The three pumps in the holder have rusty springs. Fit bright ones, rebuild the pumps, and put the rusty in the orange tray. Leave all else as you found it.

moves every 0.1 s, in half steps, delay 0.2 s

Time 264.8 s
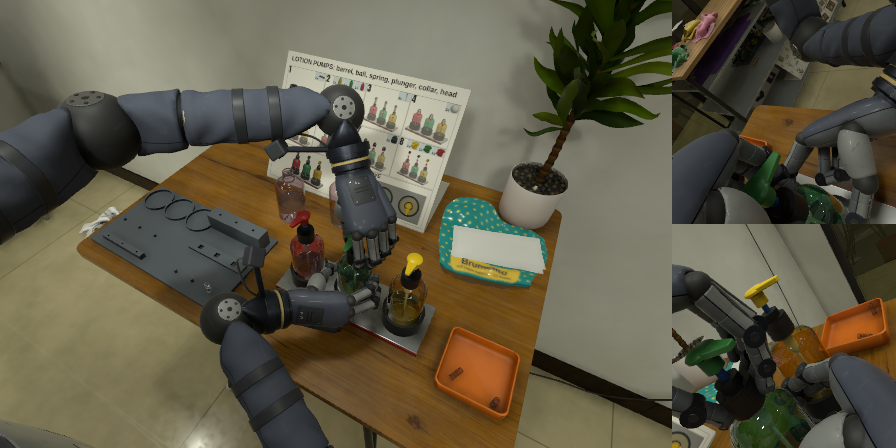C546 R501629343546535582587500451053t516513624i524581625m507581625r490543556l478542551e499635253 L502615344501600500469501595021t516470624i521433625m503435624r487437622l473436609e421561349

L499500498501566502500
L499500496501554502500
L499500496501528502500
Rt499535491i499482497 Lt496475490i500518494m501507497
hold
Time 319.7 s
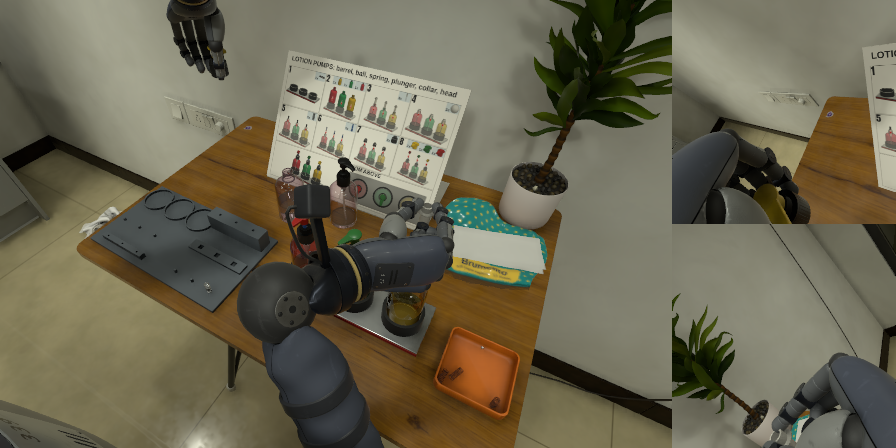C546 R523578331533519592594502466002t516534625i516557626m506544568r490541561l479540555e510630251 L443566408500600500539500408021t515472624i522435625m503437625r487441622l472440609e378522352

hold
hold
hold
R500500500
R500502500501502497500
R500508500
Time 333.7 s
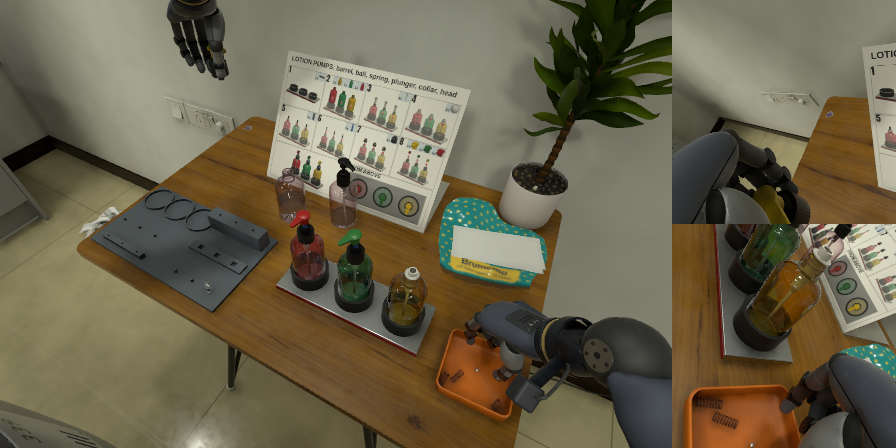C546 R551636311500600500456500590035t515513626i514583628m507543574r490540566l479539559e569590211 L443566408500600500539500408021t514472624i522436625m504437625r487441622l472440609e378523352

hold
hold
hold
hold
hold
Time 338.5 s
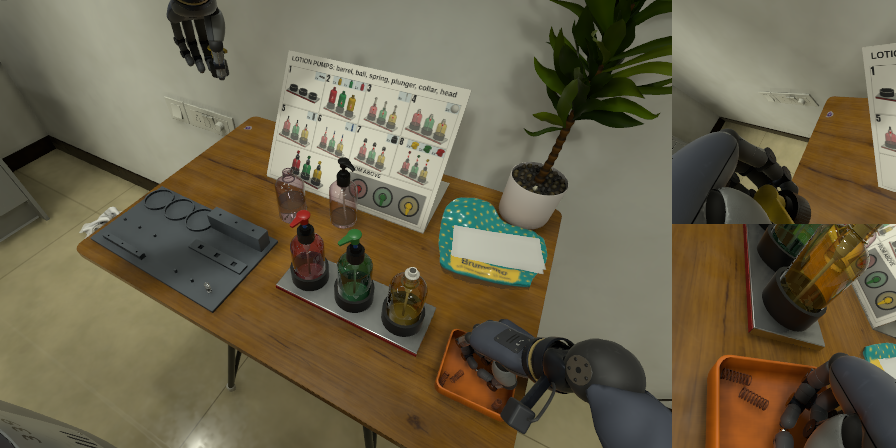C546 R551650310500600500448500586000t518537605i519555606m506544565r490541559l479540553e567595212 L443566408500600500539500408021t515472624i522436625m505437625r487441622l472440609e378523352

R500498500i500498500r499501499
hold
hold
Rt500501500m500500501r500500501l501500501
Rm500500502r500500502l501499501
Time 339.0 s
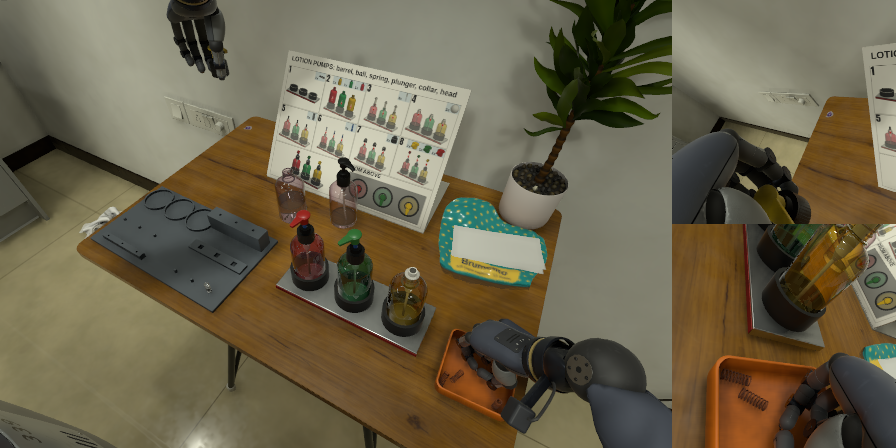C546 R551649310500600500448500586000t518538605i519554607m506544565r490542558l478541552e567595212 L443566408500600500539500408021t515472624i522436625m505437625r487441622l472440609e378523352

Rl501499502
Rm500500502
Rr500500501
hold
Rm500500501
R500498500
R500496500
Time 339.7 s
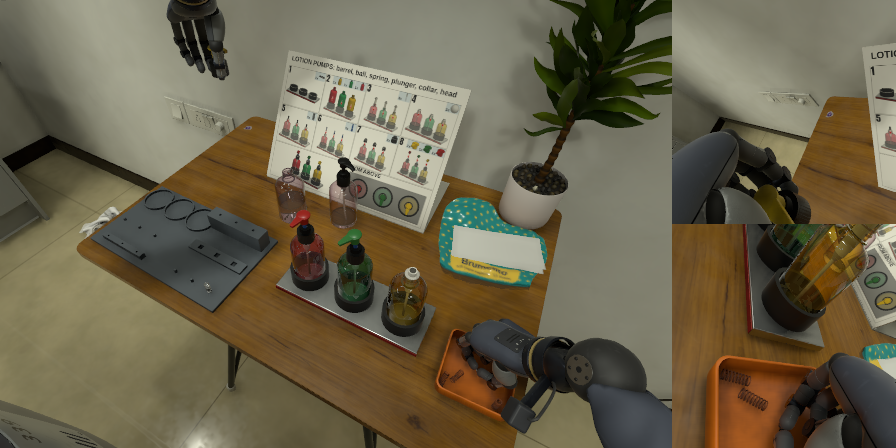C546 R551649310500600500448500586000t518537606i519554607m507544567r490542560l479540555e568595212 L443566408500600500539500408021t515472624i522436625m505437625r487441622l472440609e378523352

R500494500
R500488500
R500482500
R500472500
R500462500
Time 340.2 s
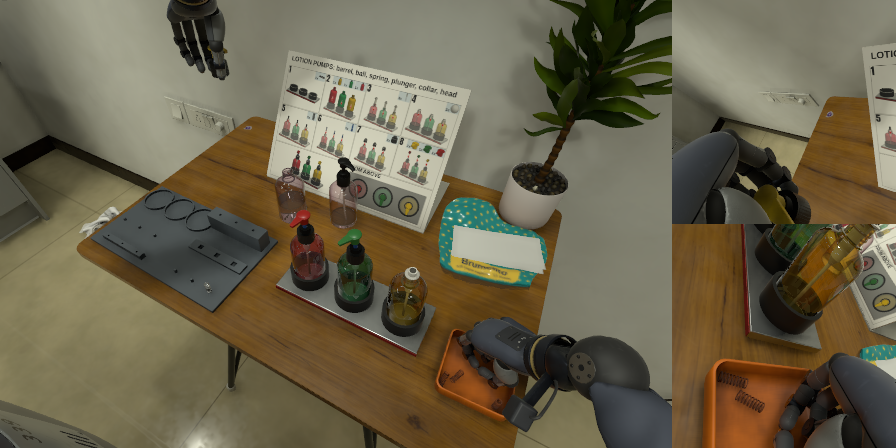C546 R551647310500600500448500586000t518537606i519554607m507544568r490542560l479540555e568594212 L443566408500600500539500408021t515472624i522436625m505437625r487441622l472440609e378523352

R493446504
R486430511
R475416520
R466410528
R457412536
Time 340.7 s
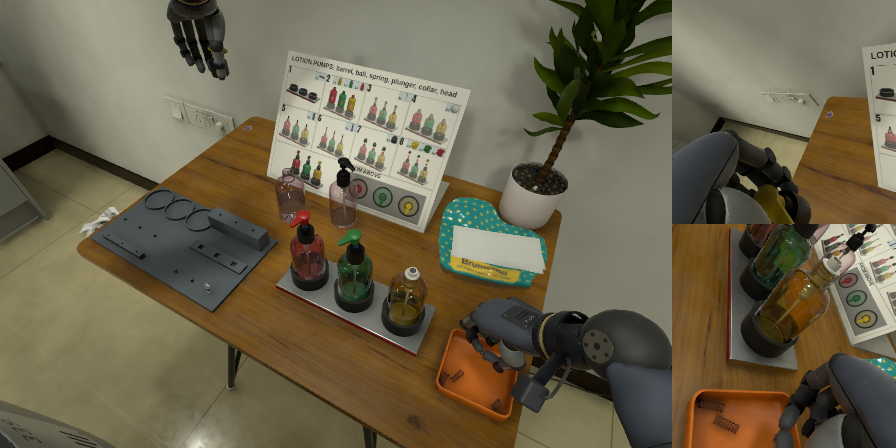C546 R549633312500600500449500586000t518537606i519554607m507544568r490542560l479540555e570591213 L443566408500600500539500408021t515472624i522436625m505437625r487441622l472440609e378523352

R449416543
R444424549
R438434552t500502499
R437454554
R439474550e485490571
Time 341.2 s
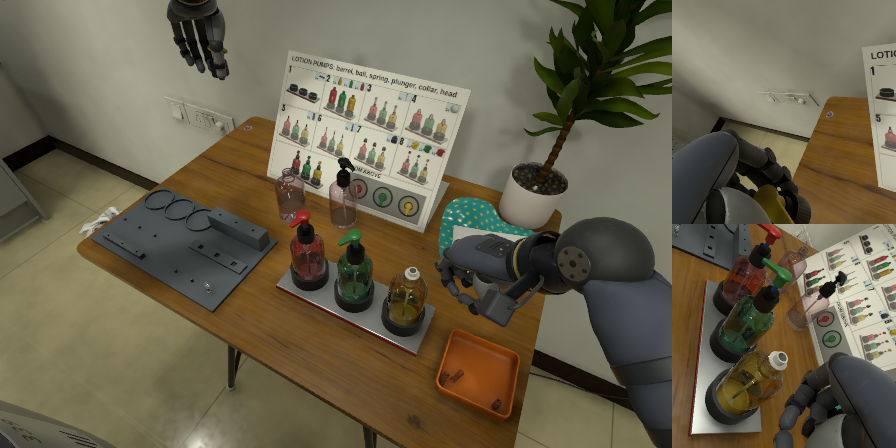C546 R536611323500600500448500586000t518537606i519554607m507544568r490542560l479540555e571587229 L443566408500600500539500408021t515472624i522436625m505437625r487441622l472440609e378523352

R453492539 Lt504472490
R469502526
R486504511
hold
hold
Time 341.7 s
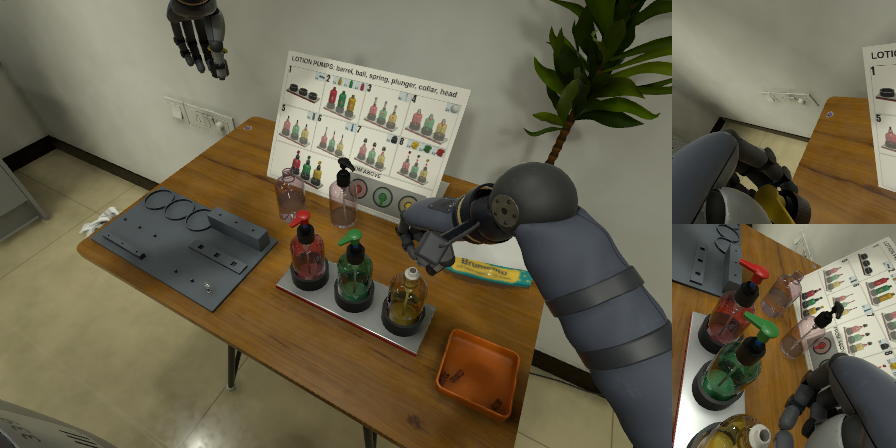C546 R524607333500600500448500586000t517538606i519554607m507544568r490542560l479540555e567585245 L443566408500600500539500408021t516472624i522436625m505437625r487441622l472440609e378523352

hold
R500504500
R500508500
R499514498
R499518498
R499520498
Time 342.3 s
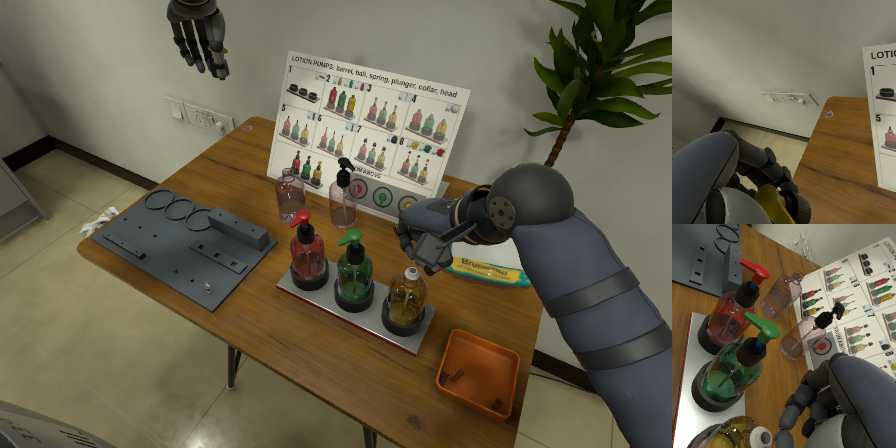C546 R524608334500600500448500586000t517538606i519554607m507544568r490542560l479540555e567586245 L443566408500600500539500408021t516472624i522436625m505437625r487441622l472440609e378523352

R499518498
R499512498
R500506500i500499500
Rt500501500
Rt500499500i500501500
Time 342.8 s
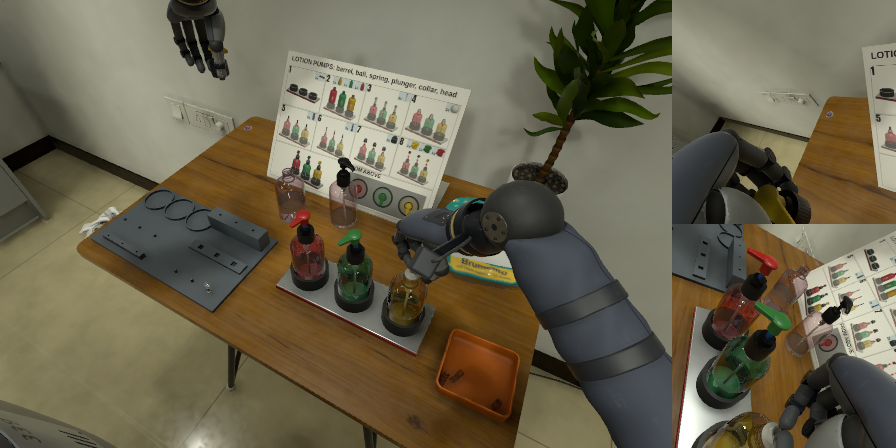C546 R523612333500600500448500586000t517538606i519554607m507544568r490542560l479540555e566588244 L443566408500600500539500408021t516472624i522436625m505437625r487441622l472440609e378523352

Rt500497500i500502500
Rt500496500i500504500
Rt500496500i499506500m500500502r500500502l500500502
Rt500497501i499505500
Rm500500505r500500502
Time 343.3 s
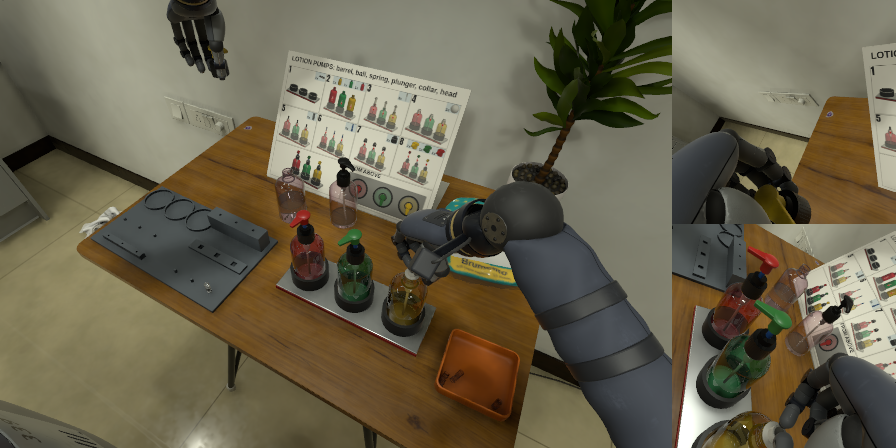C546 R523613333500600500449500586000t517535606i519556607m507544568r490542560l479540555e566588244 L443566408500600500539500408021t516472624i522436625m505437625r487441622l472440609e378523352

Ri500502500m500499504r500500502l500500502
Rr500500502
Rm500500502r500500502
Rl500500501
Rr500499501
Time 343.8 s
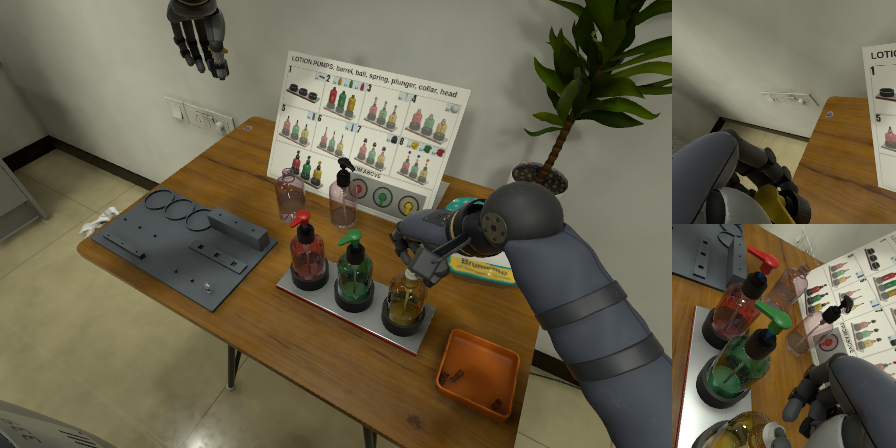C546 R523612333500600500448500586005t517532606i518562607m507543574r490542564l478540558e566588244 L443566408500600500539500408021t516472624i522436625m505437625r487441622l472440609e378523352

Rr500499501l500499501
R499494498
R496486500r500499501
R482474502
R465462505501502502500
R444450509502504503500l501500500
R425446512502504503500
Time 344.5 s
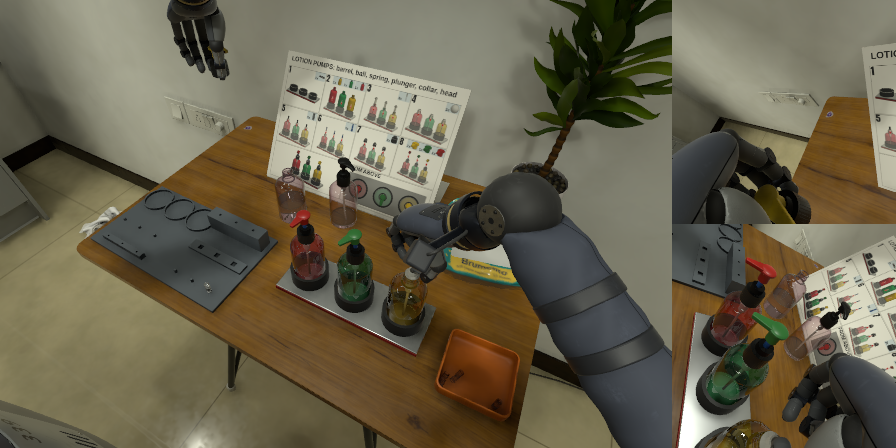C546 R521609333500600500449500586006t517532607i518562607m507543574r490540566l478539559e566587245 L443566408500600500539500408021t516472624i522436625m505437625r487441622l472440609e378523352

R413450512501506502500
R409460512501506502500
R407480513502504503500
R404498513502504503500
R400514513502506503500
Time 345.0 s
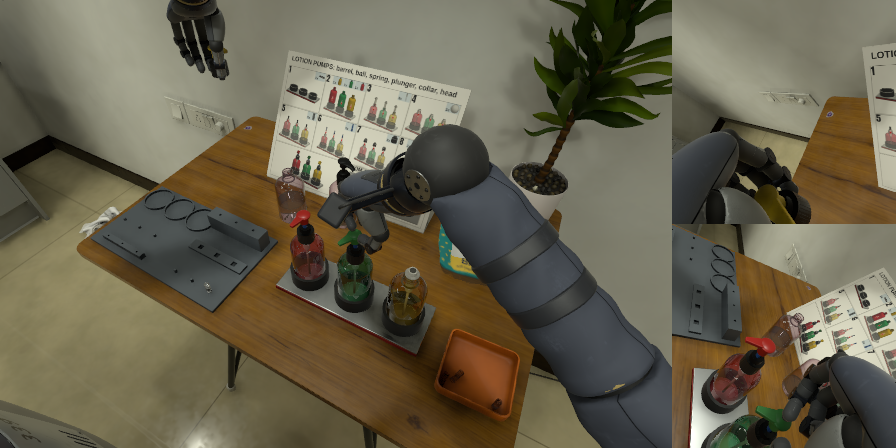C546 R500596337497600502453497588006t517532607i518562607m507543574r490540566l479539559e561583259 L443566408500600500539500408021t516472624i522436625m505437625r487441622l472440609e378523352

R398520514
R398524514499504503500
R400524513500504504500
R401528512502504503500
R404532513504506502500
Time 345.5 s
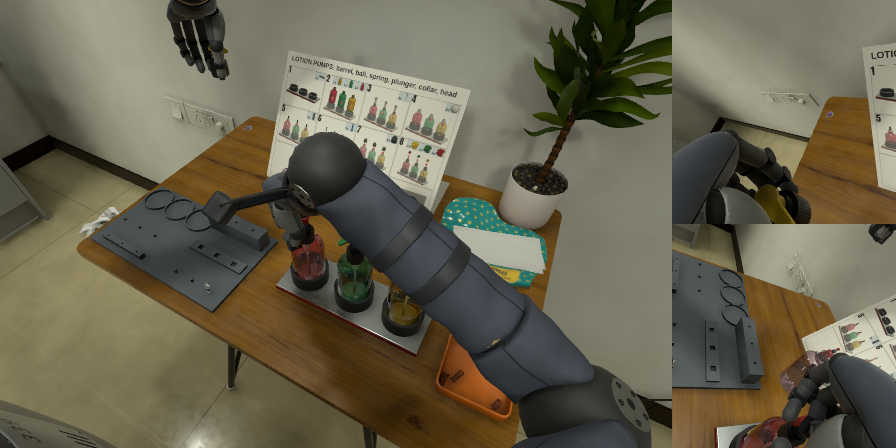C546 R473601341495600502457496590006t517532607i518562607m507543574r490540566l479539559e548586274 L443566408500600500539500408021t516472624i522436625m505437625r487441622l472440609e378523352

R411544513502506503500
R418556511502504503500e444522520
R425568512502504503500e461502520
R430574508502504503500e473482524
R437574509502504503500e474476526
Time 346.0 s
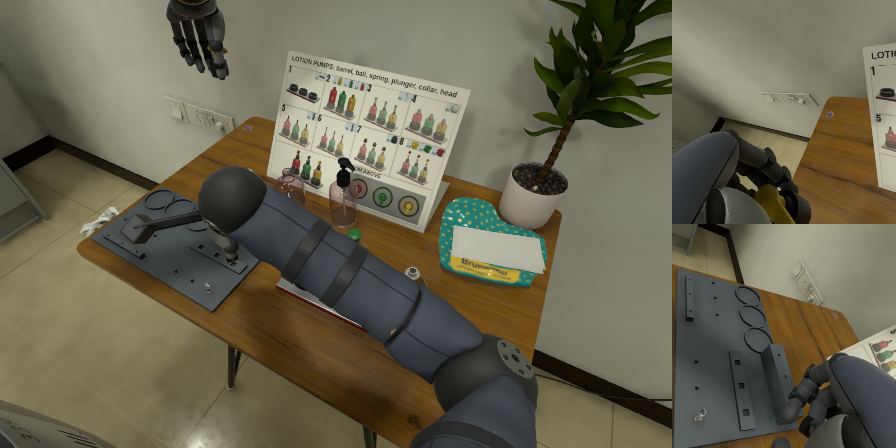C546 R449613345492600504461493592006t517532607i518562607m507543574r490540566l479539559e531592283 L443566408500600500539500408021t516472624i522436625m505437625r487441622l472440609e378522352

R444566509502504503500e464496518
R458548505501504502500e466512507
R473530503e475516501
R489514502e488508500
Re498502501
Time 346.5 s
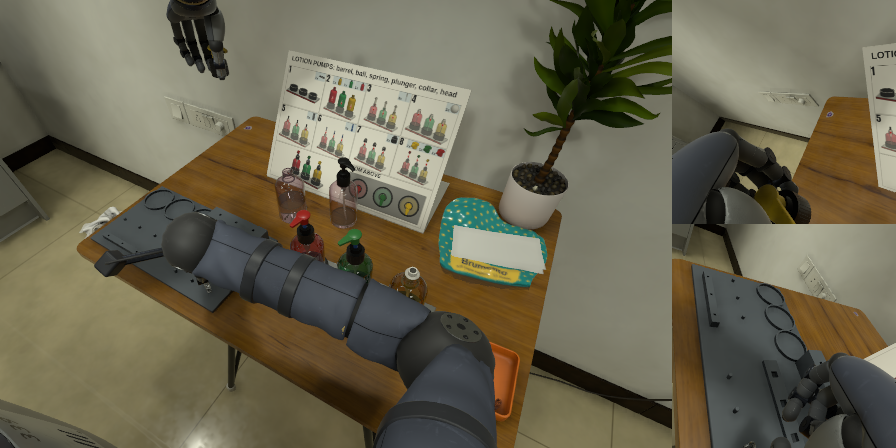C546 R434629347491599505464492593006t517532607i518562607m507543574r490540566l479539559e522590288 L443566408500600500539500408021t516472624i522436625m505437625r487441622l472440609e378522352

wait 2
R500498500
hold
Rt500499501i499501502
Rt501492509i499510511m499501511
Rt500477517i499525517m498510532
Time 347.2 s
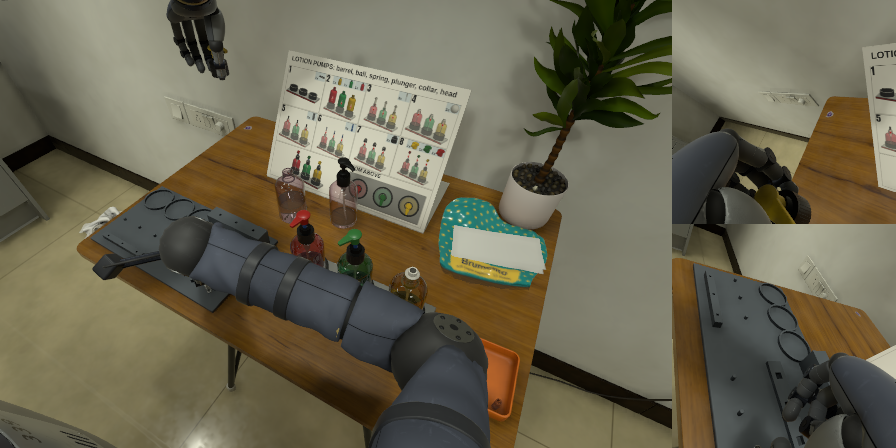C546 R433630347491599505464492593006t517532607i518562607m507543574r490540566l479539559e521591289 L443566408500600500539500408021t516472624i522436625m505437625r487441622l472440609e378523352

Rt501464516i502536514m497543547
Rt500465506i505531504m500557537
Rt497478499i506517499m502546516
Ri505506499m502526502
hold
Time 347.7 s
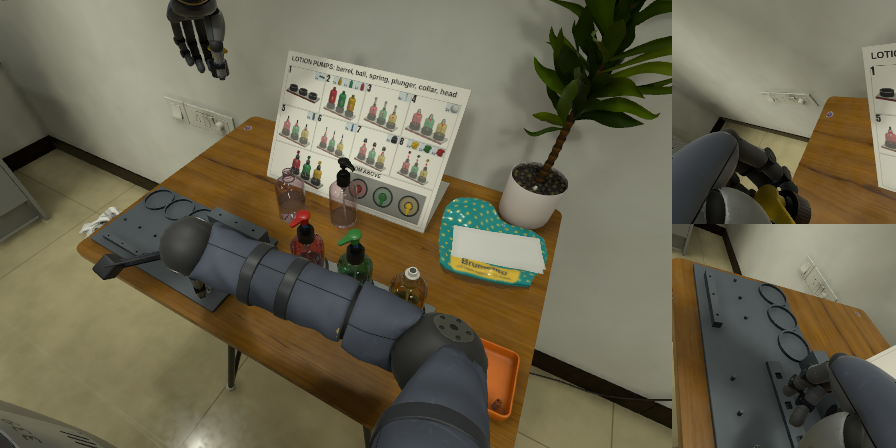C546 R433630347491599505464492593078t518497625i519600626m504580624r490540566l479539559e521591289 L443566408500600500539500408021t516472624i522436625m505437625r487441622l472440609e378523352

Ri501500500
hold
R500502500t500513502i500492501m500492500
R501504502t500517502i500486501m500488500
R501506502i500487501m500489500
R503510501t500510500i500489500m500489500
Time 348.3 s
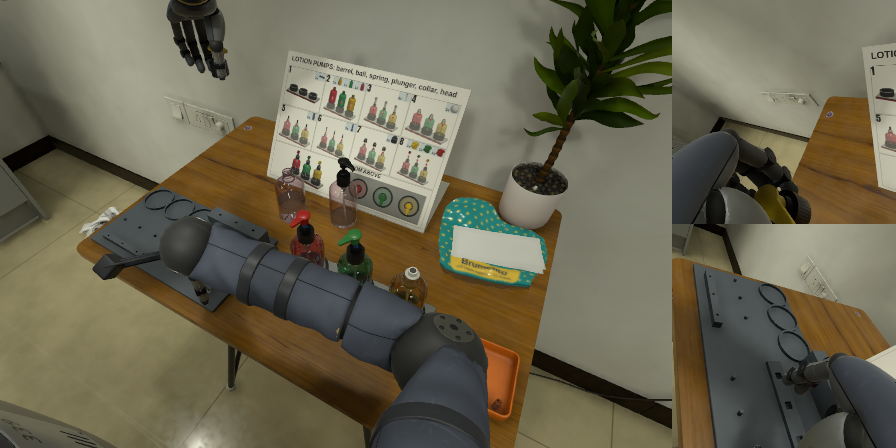C546 R433630347491599505464492593096t515491624i524603625m506604626r490540566l479539559e521591289 L443566408500600500539500408021t516472624i522436625m505437625r487441622l472440609e378523352

R502514499t500509500i500489500m500488500 Lt502471490
R502514499t500511500i500490500m500488500
R502514499t500510500i500489500m500488500
R502516499t500509500i500489500m500488500
R502520499t500509500i500488500m500487500
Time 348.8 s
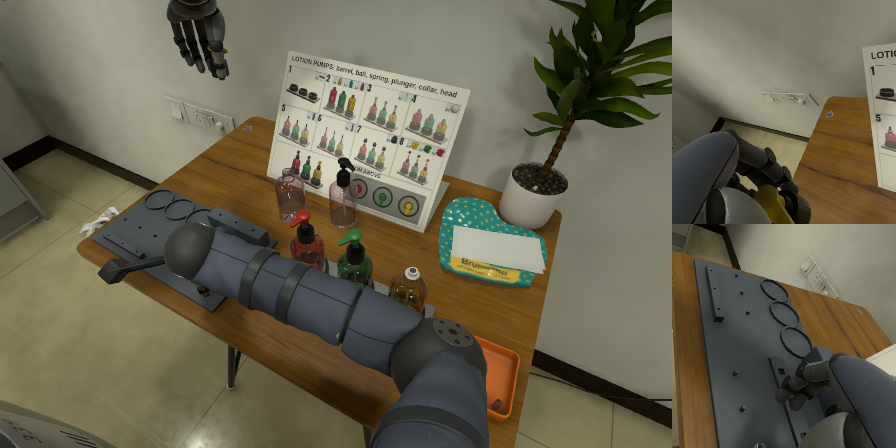C546 R433633347491599505464492593057t515511625i524582626m506584626r490540566l479539559e521592288 L443566408500600500539500408021t515472624i522436625m505437625r487441622l472440609e378523352

R500522500t500509500i500493500m500489500
R500524500t500504499i500494499m500494499
R499524498t500505499m500497499
R499520498i500497499m500498499 Lt504472489
R500512500t500507498i499496499m500497499r500500497l500500498
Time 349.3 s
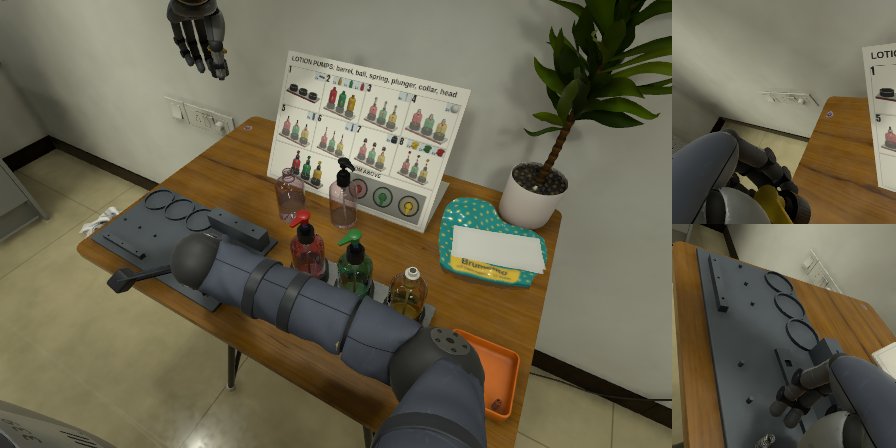C546 R434639347491599505464492593028t515525625i524568626m506567625r490540566l479539559e520595287 L443566408500600500539500408021t515472624i522436625m505437625r487441622l472440609e378523352

R500506500t500499500i500501500m501500500r500501500l500500501
Rt500503500i500499500m500499500r500500499l501500500
Rt500499501i500501501m500501501r500500501l500500501
Rt500501500m500499500
Rt500501501i500499501m500498501r500500501
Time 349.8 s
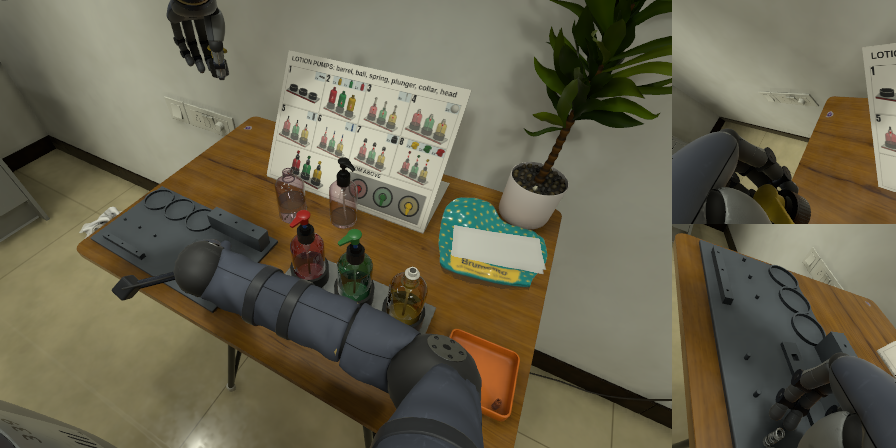C546 R434642347491599505464492593021t515529624i524565625m506564625r490540565l479539559e520597286 L443566408500600500539500408021t515472624i522435625m505437625r487441622l472440609e378523352

Rt500504500i500495500m500496500
Rm500496500
Rt500505500i500494500m500495500
Rt500504500i500495500m500495500
Rt500504500i500495500m500495500
Rt500504500i500494500m500495500
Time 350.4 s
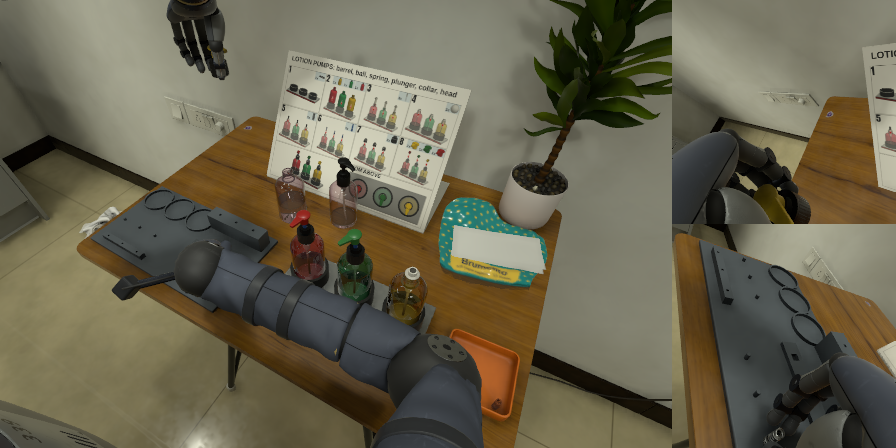C546 R434642347491599505464492593010t515534624i523559626m506559625r490540566l478539559e520597286 L443566408500600500539500408021t515472624i522435625m505437625r487441622l472440609e378523352

Rt500504500i500494500m500495500
Rt500501500i500497500m500499500
Rt500505498i499498498m500499498r500500499
Rt501509497i499497498m500498498r500500497l501500497
hold
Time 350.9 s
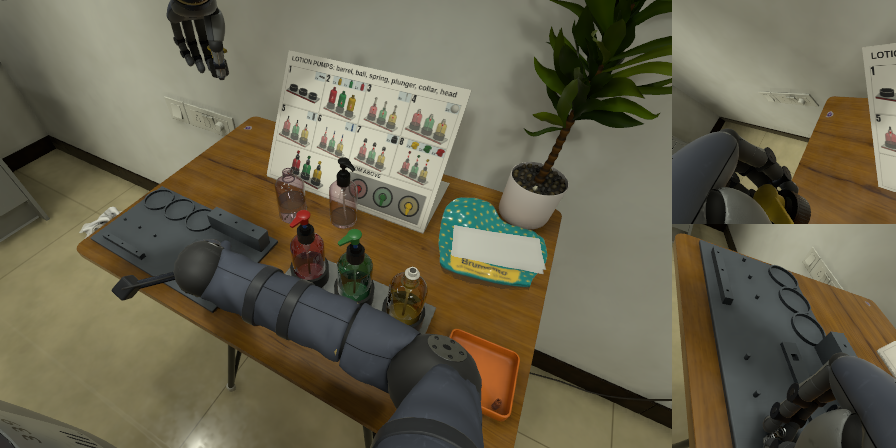C546 R434642347491599505464492593002t515536625i524553626m506553625r490540566l478539559e520597286 L443566408500600500539500408021t515472624i522435625m505437625r487441622l472440609e378523352

Ri499496498m500497499r500500497
Rr500500497l501500498
Rl501500498
Ri499496499r500500497l500500498
Rm500499500r500500497l500500498
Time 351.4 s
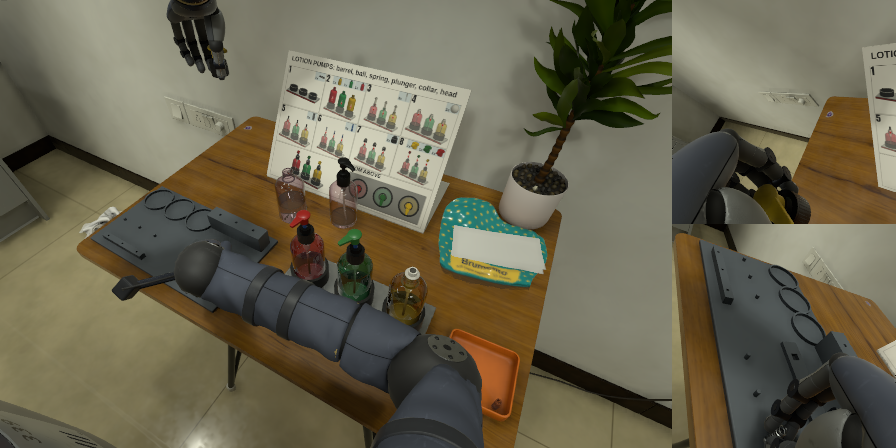C546 R434642347491599505464492593000t515538624i524553625m506552624r490540562l479539556e520597286 L443566408500600500539500408021t515472624i522435625m505437625r487441622l472440609e378523352

hold
Rr500501498l500501498
R500498500
R500494500
R500486500i499495498r500501499l500501499
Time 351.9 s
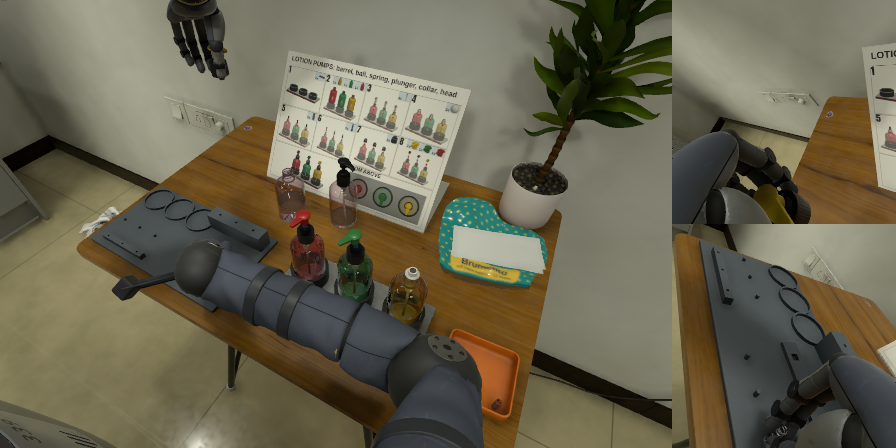C546 R434642347491599505464492593000t515538624i524554625m506552625r490540558l479540553e520597286 L443566408500600500539500408021t515472624i522435625m505437625r487441622l472440609e378523352

R500478500
R503466498e509480506
R511452495r499501499l500501499e515472509 Lt505472490i498521492
R530440488496502500500e531468504
R551434480493504500500e546466498
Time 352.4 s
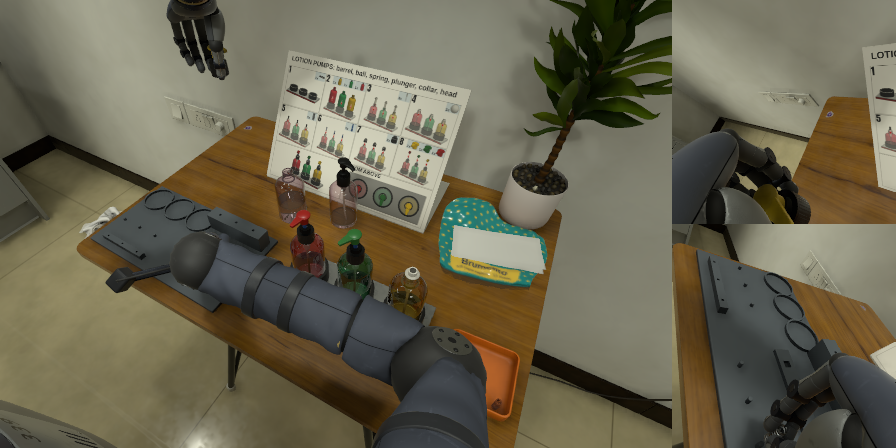C546 R434636347491599505464492593000t515539624i524553625m506552625r490541557l478541551e521594287 L443566408500600500539500408021t515472624i522435625m505437625r487441622l472440609e378522352

R570432473492506498500e559464489
R581432468489506497500e565462483
R585430466486506497500e567456479
R585430466486504497500e565454476 Lt502472490m500506498
R586430468488504496500e563456473
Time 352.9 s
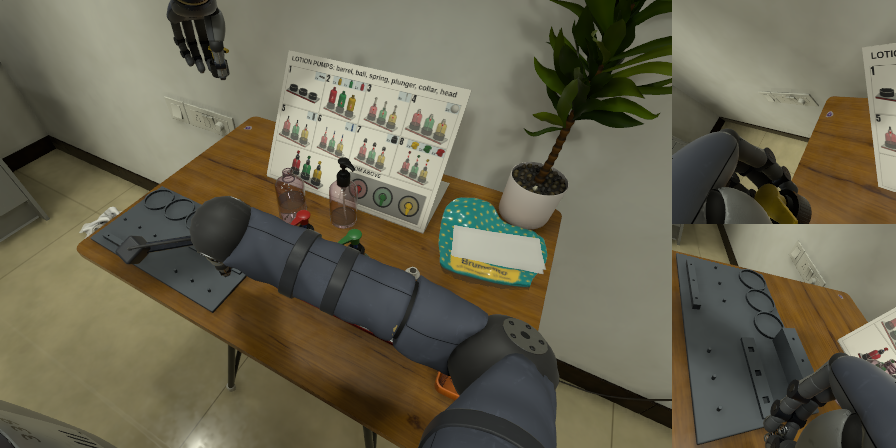C546 R450618340491600499468498595000t515539624i524553625m506552625r490542556l478542551e534585285 L443566408500600500539500408021t517472624i522435625m505438625r487441622l472440609e378523352

R586432468489506497500e558458468
R585436470486506497500e557454467
R587444474483506496500e552456466
R595464486479508497500e543470464
R603484499474512495500
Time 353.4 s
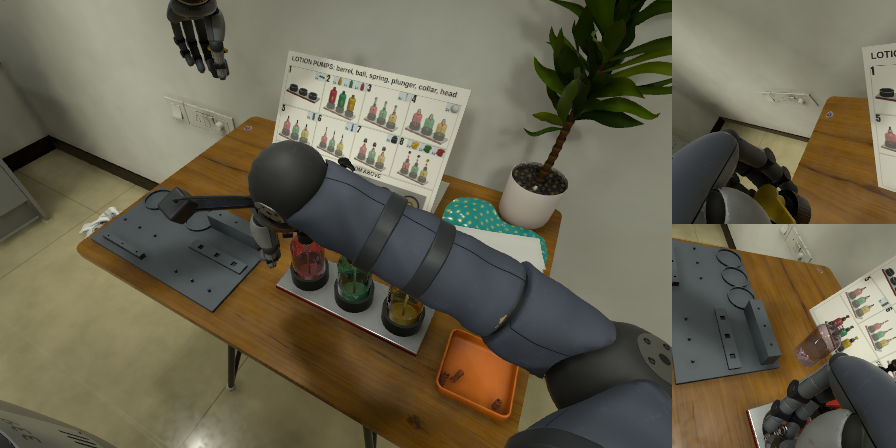C546 R473600331494599489473509596000t515539624i524553625m506552625r490542556l478542551e550574277 L443566408500600500539500408021t516472624i522435625m505437625r487441622l472440609e378523352

R609504512471514495500t502507497i499494498r500501499
R610514518468514494500
R611520520467516492500
R611520520469516491500
R608520518470514493500t501506499i498496499m500498499 Lt501472490
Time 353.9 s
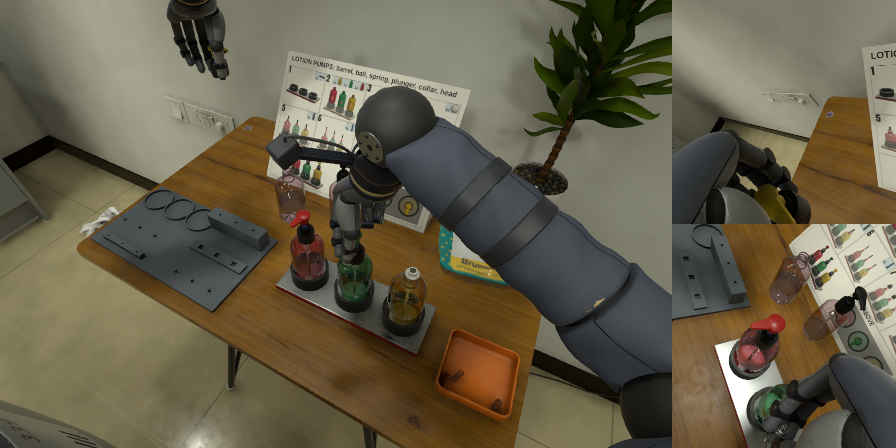C546 R501599331495593465485534593000t515540623i525553625m506552625r490543556l478542551e559568269 L443566408500600500539500408021t516472624i522435625m505437625r487441622l472440609e378522352

R598518517472514494500
R574514513480510494500
R546508509488506496500t501507498i498494498m500498499
R521502503
R506500501499500498500
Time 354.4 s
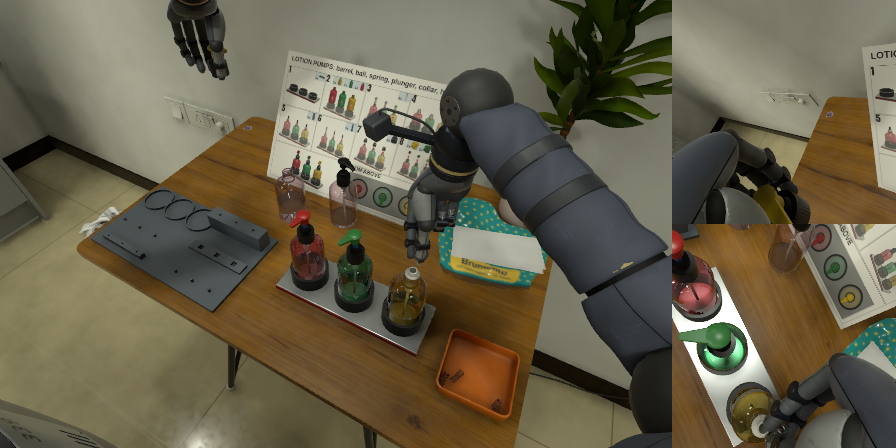C546 R525603335494583444498556583000t515540624i524554626m506552624r490543556l478542551e559565269 L443566408500600500539500408021t515472624i522435625m505437625r487441622l472440609e378522352

hold
hold
R496502500
R492504498
R487508498
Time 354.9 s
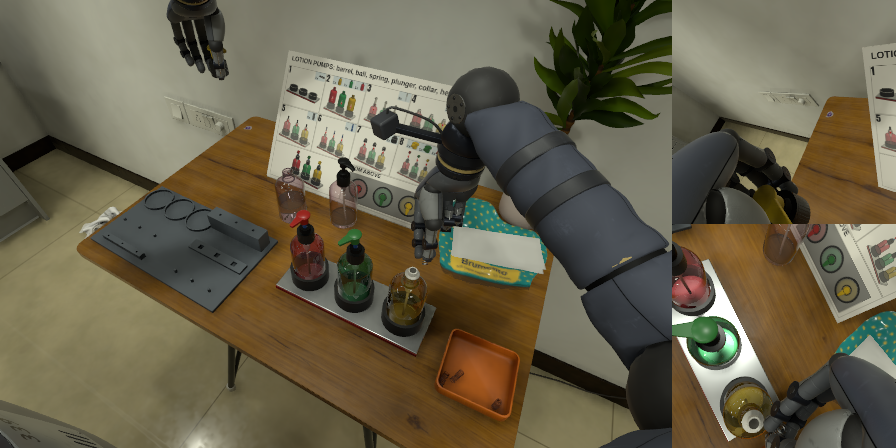C546 R527603335494582443499557582000t515540624i524554626m506552624r490543556l478542551e559565270 L443566408500600500539500408021t515472624i522435625m505437625r487441622l472440609e378522352

R485512498
R486512500 Lt504472490m500508497
R490508499
R494506499
R497508499
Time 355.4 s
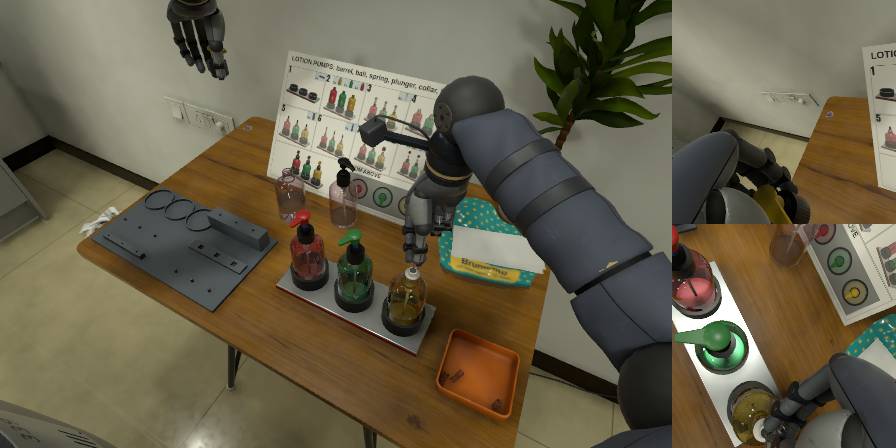C546 R524606335494582443499557582000t515540624i524554626m506552624r490543556l478542551e558566270 L443566408500600500539500408021t515472624i522435625m504437625r487441622l472440609e378522352

R500506500
R501504502
R501504502
R499504503503500501500
R500500500514500500500
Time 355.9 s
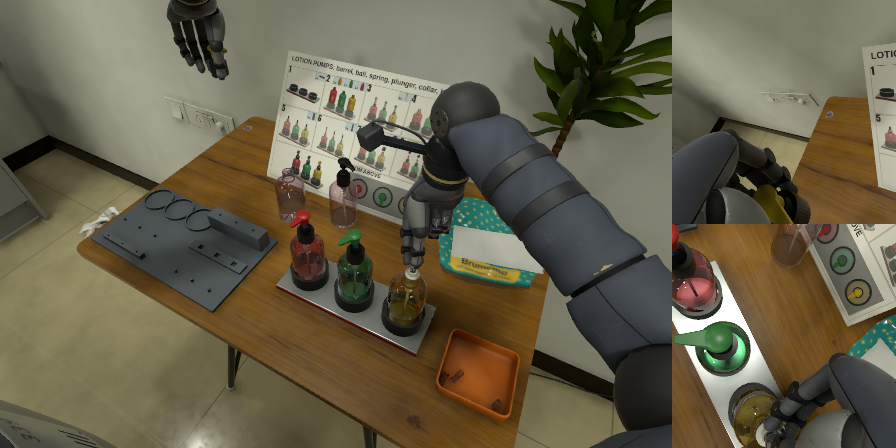C546 R523607335494582443499557582000t515540624i524554626m506552624r490543556l478542551e558567270 L443566408500600500539500408021t515472624i521435625m504437625r487441622l472440609e378522352

R502496496531500500500
R502494492539500502500
R502496487542500502500e540514435
R500498486543500501500
R500500486540500501500
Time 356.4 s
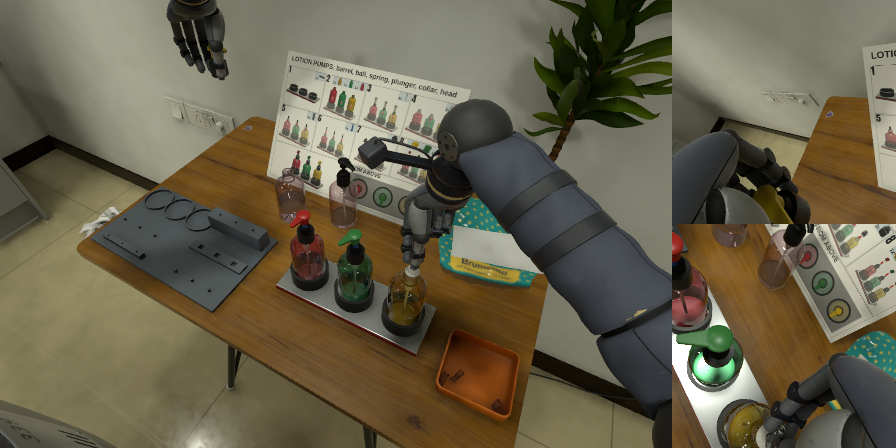C546 R523607335494593463498537593000t515540624i524554626m506551624r490543556l478542551e563570263 L443566408500600500539500408021t515472624i521435625m504437625r487441622l472440609e378522352

R500500486539502502500
R500502486537502503500
R500502486532500502500
R501502490522498501500
R500502496510500501500
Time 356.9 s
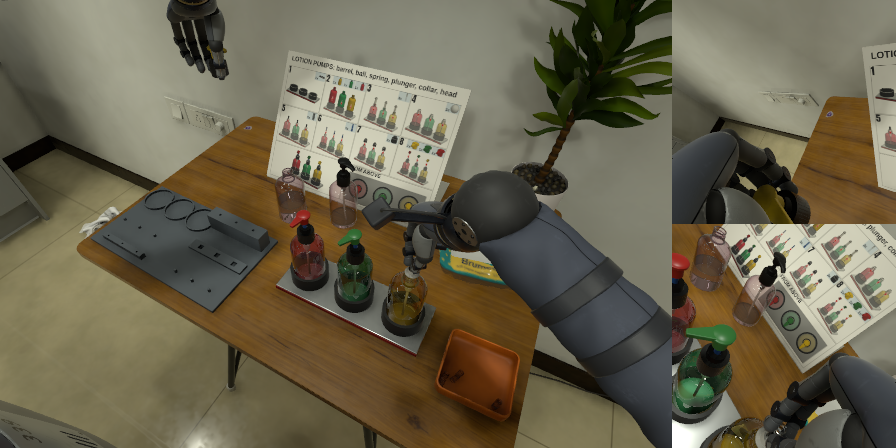C546 R523607333493600498499502600000t515540624i524554626m506551624r490543556l478542551e571575245 L443566408500600500539500408021t515472624i521435625m504437625r487441622l472440609e378523352

Rt501508497m500499500
R500500500500500500500
R500500500
hold
Rt501505498i499495498
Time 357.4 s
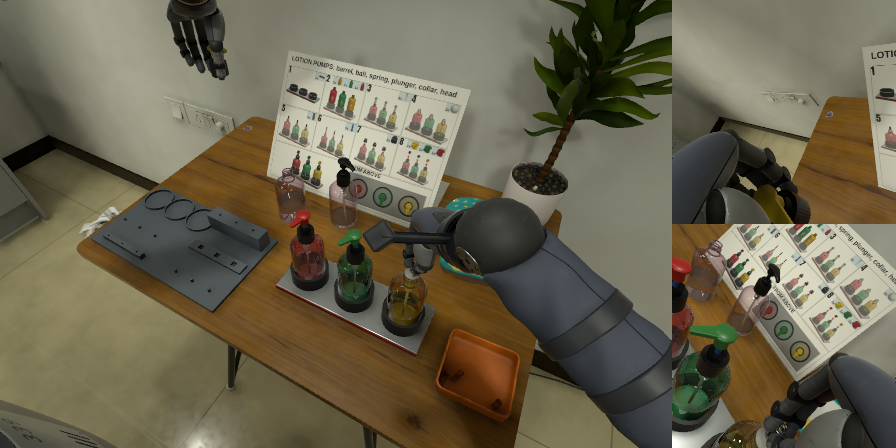C546 R523608332493600505499495600000t515541623i524554626m506552625r490543556l478542551e572578239 L443566408500600500539500408021t515472624i521435625m504437625r487441622l472440609e378523352

Rt500502500i500498500m500499500
Rt500499500i500501500m500501500
Rt500498500i499502500m500503500
Rt500497500i499503500m500504500
Rt500496500i500504500m500505500
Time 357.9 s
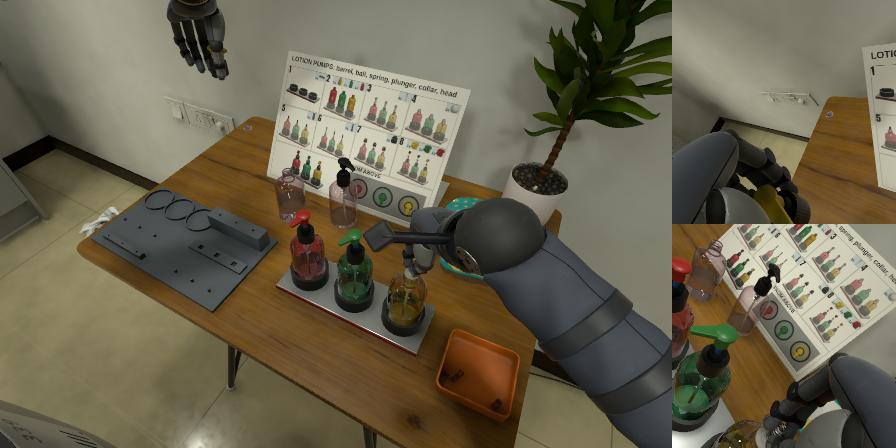C546 R523608332493600505498495600000t515539624i524555627m506552625r490543556l478542551e572578240 L443566408500600500539500408021t515472624i521435625m504437625r487441622l472440609e378523352

Rt500490500i500510499m500511500r500498504l500498504
Rt500493500i500507499m500509500r500499503l500499503
Rr500498507l501498506
Rr500499504l501500503
Rt501496501i500504500m500504501l500500503
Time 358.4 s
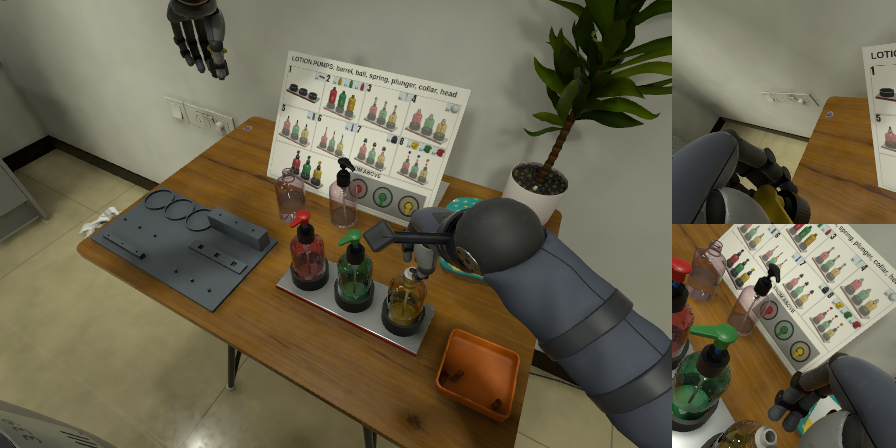C546 R523608332493600505498495600019t514530624i524565626m506564625r490541559l478541554e572578240 L443566408500600500539500408021t515472624i521435625m504437625r487441622l472440609e378523352

R500492500t500490501i500510500m500510501r500500502l500500502
R502486499t500496500i500503500m500504500r500500502
R511486495504504502500t500490500i500508500m500509500r500500502
R525494487509510506500t500485500i500514500m500514500r500500502l500500501
R547520478513518513500t500481500i500519500m500518500r500500502
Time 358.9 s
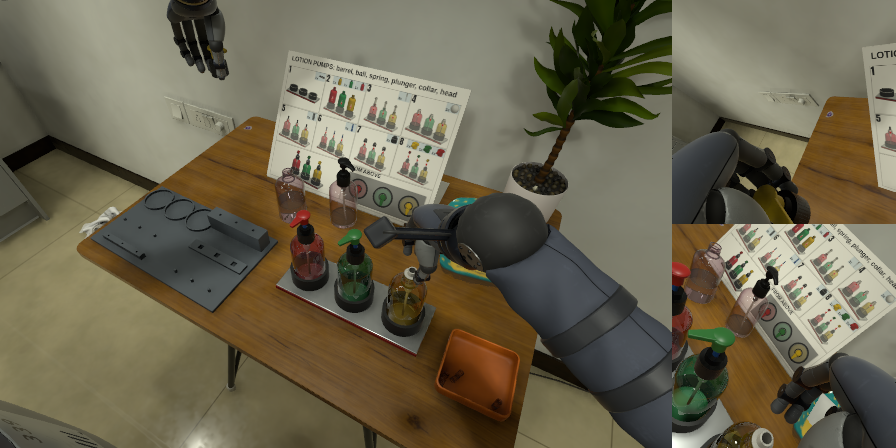C546 R524606332493600505499494600033t515523624i524571626m506571625r490540564l478540558e572577240 L443566408500600500539500408021t515472624i521435625m504437625r487441622l472440609e378523352

R565548469519526519500
R570566466525532525500l501499501
R563572468530536529500 L502500496
R546570471532540532500 L508502490
R526564474532542537500 L521506480500502500500
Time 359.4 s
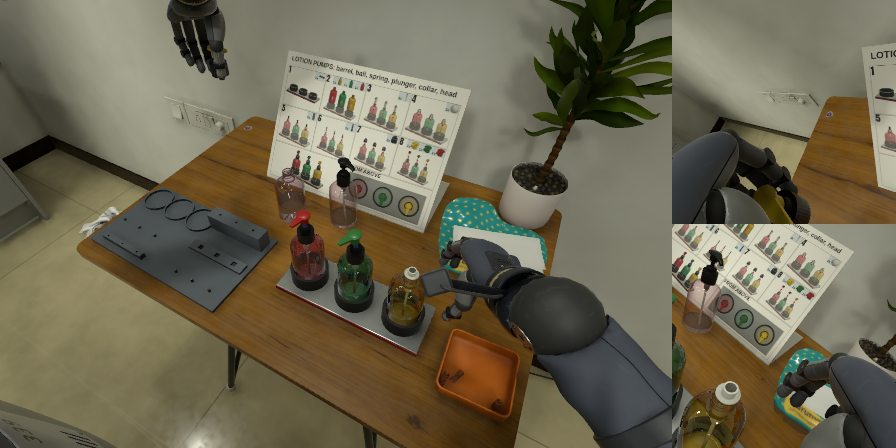C546 R538615326480595525523480595071t515504624i524590626m506590625r490540566l479539559e573582219 L443566408500600500539500408021t515472624i521435625m504437625r487441622l472440609e378523352

R508554479532544537500 L542512462500506500500
R496546482529546536500 L561518443500508500500e534488505
R484536486527550535500 L573520431498508501500e545484505
R478528490525554532500 L578520428500510500500e554486504
R470518493523558530500 L579522427500510500500e559490503
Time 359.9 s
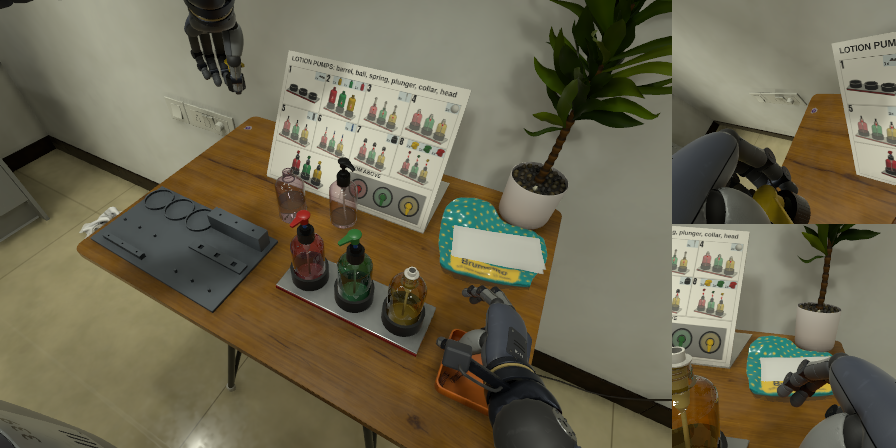C546 R541629321470574560565470570072t515503624i524590626m506590625r490540566l479539560e563598198 L453569398500600500535500406021t515472624i521435625m504437625r487441622l472440609e383522353

R465512493521560527500 L579522427500510500500e563490503
R459504495520560525500e338604516 L579522427500510500500e568492503
R453498496521562522500e326588531 L578524425499510498500e572494498
R444490497523562521500e323568544 L578522425497510499500e574496494
R435486498523562518500e353542556 L578522428498510501500e577498492
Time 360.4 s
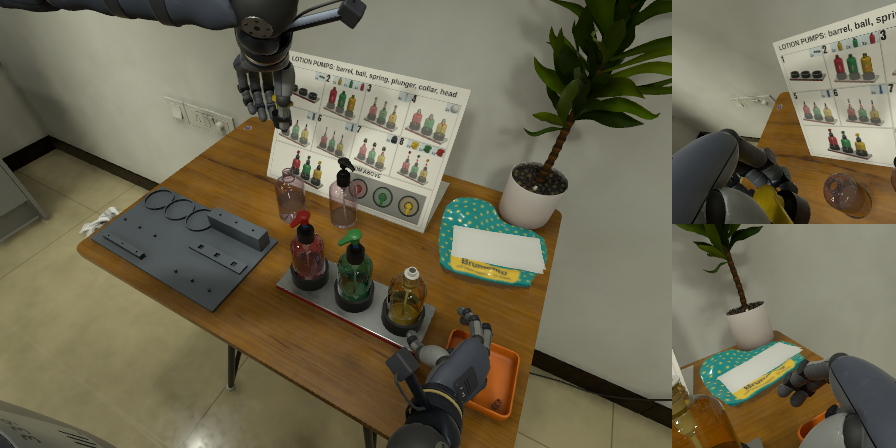C546 R533632320492553584596481521072t515503624i524590626m506590625r490540566l479539560e529627196 L475575378500600501527501404021t515472624i521435625m504437625r487441622l472440609e399518354

R432482500524560516500e402524570 L578522428500510500500e581500487
R436480502523554514500e437514577 L579522427499510498500e581502483
R452482502518540510500e451508566 L579522427499510498500e583504479
R467488504511526507500e459502544 L579522427500510500500e583508474
R483494503505514504500 L579522427500510500500e585512470
